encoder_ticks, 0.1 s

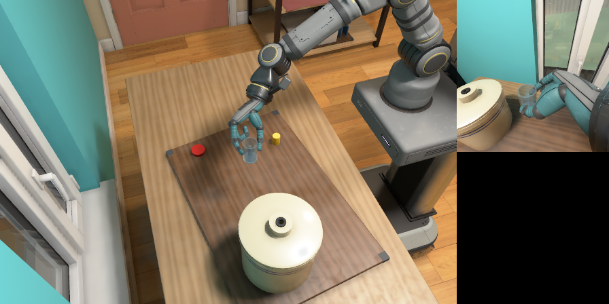R joints 1 26 2 96 77 36 -38, 595 151 1024, 2 75 -66, 100 -3 -1, 18, tips 13 18 104, 13 59 105, 5 38 52. Torso joints 530. Base. Camera 770 701 1742, -14 -61 -78, -96 28 -5
2060,2339,2070,3141,2926,2454,1611,18,13,18,104,13,59,105,5,38,52,530,0,0,2048

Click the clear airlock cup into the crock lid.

1974,2344,2076,3067,2833,2434,1748,3,14,35,99,15,42,100,5,38,52,530,0,0,2048
